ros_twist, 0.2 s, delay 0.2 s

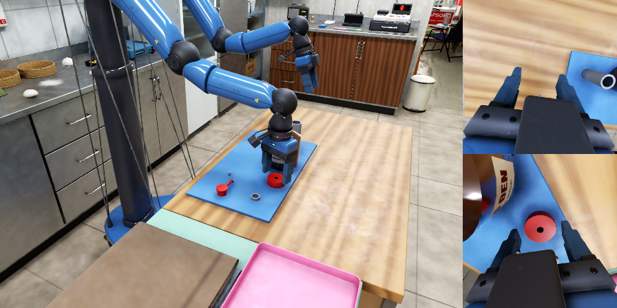R 639 -308 46, 0 0 -100, 86 -51 0, 70. L 678 111 183, 34 -6 -94, -18 -98 0, 60. Base. Camera 764 -1118 578, -27 82 -50, 95 32 1

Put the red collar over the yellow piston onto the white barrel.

right_twist: {linear: {x: -0.002, y: -0.002, z: -0.005}, angular: {x: 0.00, y: 0.00, z: 0.00}}
right_gripper: {position: 0.070}
left_twist: {linear: {x: 0.000, y: 0.000, z: 0.000}, angular: {x: 0.00, y: 0.00, z: 0.00}}
left_gripper: {position: 0.060}
cmd_vel: {linear: {x: 0.000, y: 0.000}, angular: {z: 0.00}}
